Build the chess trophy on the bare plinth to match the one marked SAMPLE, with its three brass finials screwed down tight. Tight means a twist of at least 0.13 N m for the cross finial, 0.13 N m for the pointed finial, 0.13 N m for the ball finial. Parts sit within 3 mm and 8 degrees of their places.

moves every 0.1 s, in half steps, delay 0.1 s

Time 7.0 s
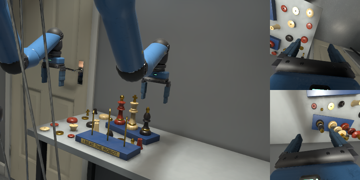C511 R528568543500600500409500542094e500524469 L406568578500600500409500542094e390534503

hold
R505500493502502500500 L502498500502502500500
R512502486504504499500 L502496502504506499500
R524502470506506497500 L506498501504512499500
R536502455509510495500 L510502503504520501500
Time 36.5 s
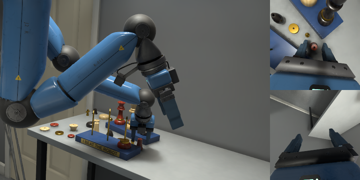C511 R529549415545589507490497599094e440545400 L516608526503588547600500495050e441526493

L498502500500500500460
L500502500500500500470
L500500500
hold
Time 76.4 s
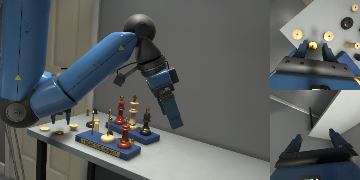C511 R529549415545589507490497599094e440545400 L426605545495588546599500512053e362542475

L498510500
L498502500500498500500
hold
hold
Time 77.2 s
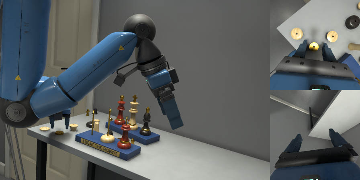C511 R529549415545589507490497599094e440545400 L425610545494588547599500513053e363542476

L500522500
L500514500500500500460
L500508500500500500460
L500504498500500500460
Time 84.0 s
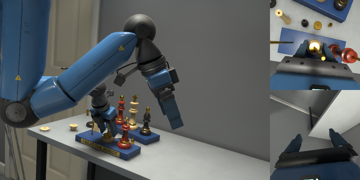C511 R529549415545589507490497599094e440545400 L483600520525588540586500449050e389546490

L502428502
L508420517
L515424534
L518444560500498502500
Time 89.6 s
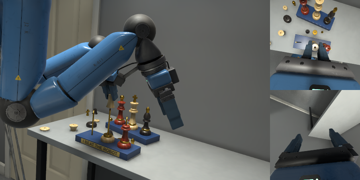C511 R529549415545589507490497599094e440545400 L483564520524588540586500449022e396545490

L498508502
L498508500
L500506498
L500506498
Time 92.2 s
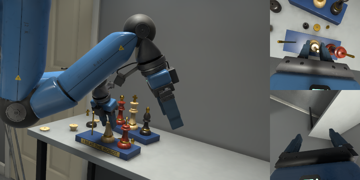C511 R529549415545589507490497599094e440545400 L483592520524588541586500449035e389546490

L500448500
L500428500
L500420500
L496422503
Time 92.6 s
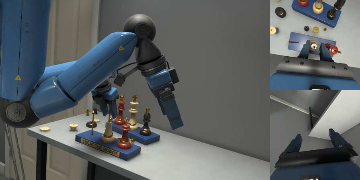C511 R529549415545589507490497599094e440545400 L483578520524588540586500449035e391545490

L483440508500492500500
L468458515500484500500
L449482523500476500500
L431500530500468502500
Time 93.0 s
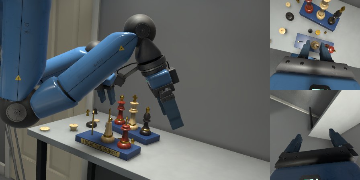C511 R529549415545589507490497599094e440545400 L478568522521588542590499456035e392545490

L422514535500464502500
L422522535500462500524
L420528535500462500500
L420532535500462500500
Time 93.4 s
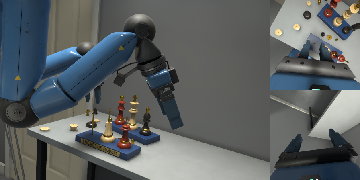C511 R529549415545589507490497599094e440545400 L461572530509588546598499482036e383546489

L420536533502462502500
L420538533502462502500
L420540533500462500500
L418542533500462500500
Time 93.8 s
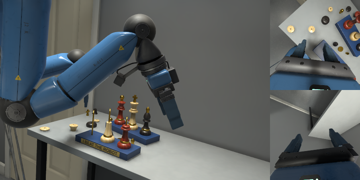C511 R529549415545589507490497599094e440545400 L443580537495588547599500511059e373545486

L419546531500462500500
L419548531500462502500
L420550533502462502500
L421552531502464500500
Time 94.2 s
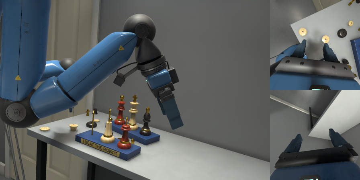C511 R529549415545589507490497599094e440545400 L425590545482588543592500539059e367544480

L427552528500466500500
L433550527500468502500
L446546521500474502500
L462540515500482500500
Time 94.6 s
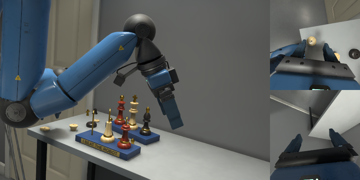C511 R529549415545589507490497599094e440545400 L408603551470588536578500563059e369543474

L477528509502490500500
L489518506502494500500
L496508503
hold
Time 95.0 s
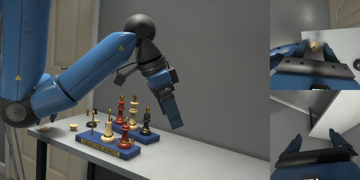C511 R529549415545589507490497599094e440545400 L405608552469588535574499568059e370543474

L500500500
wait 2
L500506500
L500516498
L502524498
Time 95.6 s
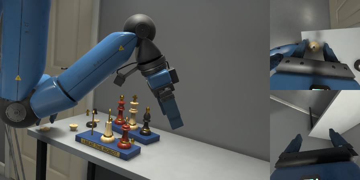C511 R529549415545589507490497599094e440545400 L405609552469588535574500567059e370543474

L502528500
L500522500
L500514500500500500460
L500506500500500500460
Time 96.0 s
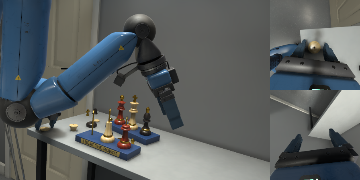C511 R529549415545589507490497599094e440545400 L405614552468588535574500567059e371543475

L500502500500500500460
hold
hold
L500500500500500500460
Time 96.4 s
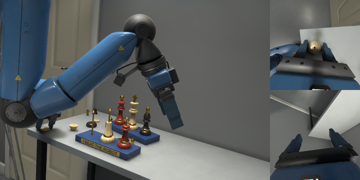C511 R529549415545589507490497599094e440545400 L405615552468588535574500567043e371543475

L500500500500500500490
L500500500500500500490
L500500500500500500490
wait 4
L500488500
L502472500500502500500
L511450494500506500500
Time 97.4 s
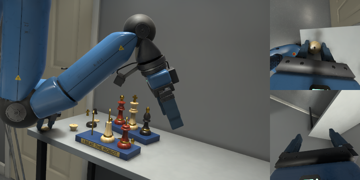C511 R529549415545589507490497599094e440545400 L405614552468588535574500567042e371543475

L527432490500512500500
L548426481500524500500
L567428475500532500500
L577436469498536500500
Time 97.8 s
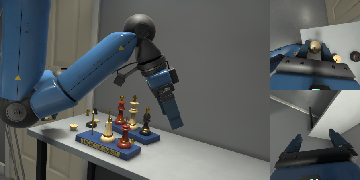C511 R529549415545589507490497599094e440545400 L411600550473588538581499559042e368543475

L581444469498538500500
L582450469500538500500
L582454469500538500500
L582458469498538500500
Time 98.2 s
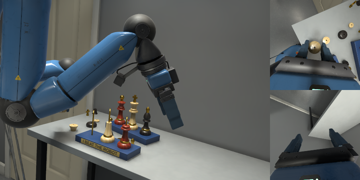C511 R529549415545589507490497599094e440545400 L428587543484588545594500535042e367544481

L582462469498538500500
L582464467500540500500
L582466467500540498500
L580468467500538498500
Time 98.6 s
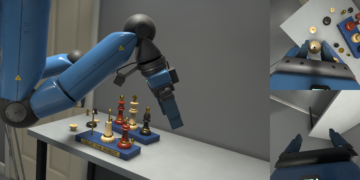C511 R529549415545589507490497599094e440545400 L449578535499588547600500502042e376545487

L580470467500538500500
L580472467500538500500
L580474467498536500500
L576480467498534500500
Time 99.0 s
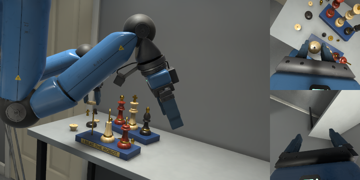C511 R529549415545589507490497599094e440545400 L466571528512588546596500474042e386546490

L569486470500532498500
L555494476500528498500
L542500480500522500500
L527506488500512500500
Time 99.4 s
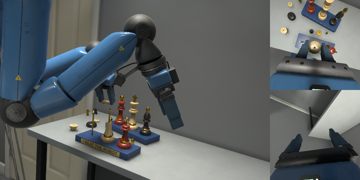C511 R529549415545589507490497599094e440545400 L479569522521588542589500454042e392545490

L511512494500506498500
L504510497
L500504500
hold
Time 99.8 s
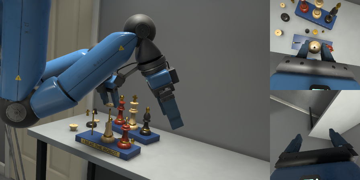C511 R529549415545589507490497599094e440545400 L483571520525588541586500449042e393545490

L500500500
hold
L500500500
hold
L498504500
L498506500
L500508500
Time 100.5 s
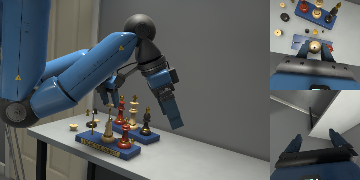C511 R529549415545589507490497599094e440545400 L483571520525588541586500449042e393545490

L500508498
L500506498
L500506500
hold
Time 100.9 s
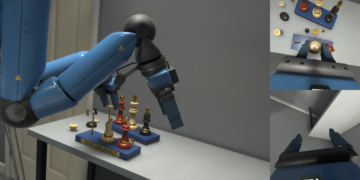C511 R529549415545589507490497599094e440545400 L483573520525588541586500449042e393545490

hold
hold
L500508500
L500518500
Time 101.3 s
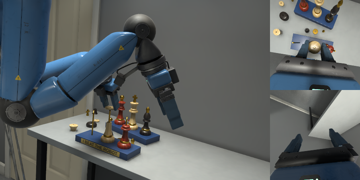C511 R529549415545589507490497599094e440545400 L483574520525588541586500449042e393545490

L500534500
L498546500
L498546500
L500538500
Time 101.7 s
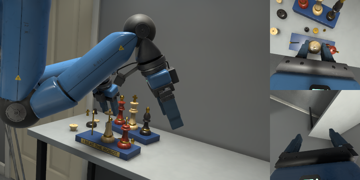C511 R529549415545589507490497599094e440545400 L483582520524588541586500449042e390545490

L500526500
L500516500500500500514
hold
hold
